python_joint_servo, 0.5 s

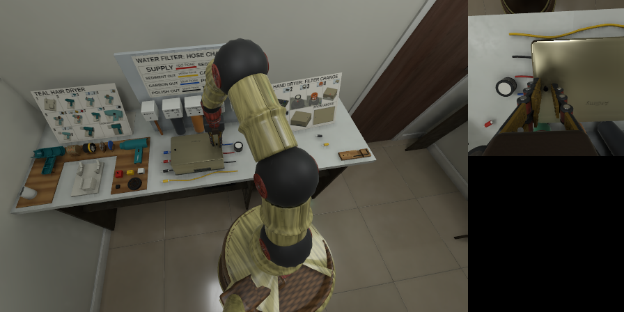R joints 8 23 35 89 0 33 -166, 589 -80 129, 0 0 -100, 38 92 0, 20. Torso joints 411. Head -32 59. Camera 37 155 987, 44 -27 -86, -52 -85 0
arm.servo_j([0.144, 0.396, 0.615, 1.549, -0.001, 0.581, -2.891])
arm.gripper.move(0.020)
torso.move(0.411)
head.move(-0.551, 1.028)

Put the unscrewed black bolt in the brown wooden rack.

arm.servo_j([0.147, 0.397, 0.617, 1.546, -0.001, 0.581, -1.884])
